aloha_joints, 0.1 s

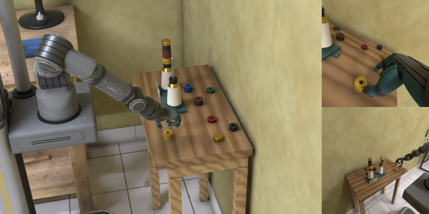R joints 90 46 60 133 -51 0 17, 418 -82 65, 4 37 -93, 100 -10 0, 28, tips 13 11 104, 13 67 105, 5 36 62. Torso joints 526. Base. Camera 172 -1542 1129, 13 82 -55, 98 -18 -5
[1.572, 0.810, 1.040, 2.322, -0.888, 0.001, 0.290, 0.35, 0.013, 0.011, 0.104, 0.013, 0.067, 0.105, 0.005, 0.036, 0.062, 0.526, 0.000, 0.000, 0.000]

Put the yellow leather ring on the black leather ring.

[1.555, 0.850, 1.008, 2.310, -0.913, 0.002, 0.261, 0.35, 0.013, 0.010, 0.104, 0.013, 0.068, 0.105, 0.005, 0.036, 0.062, 0.526, 0.000, 0.000, 0.000]
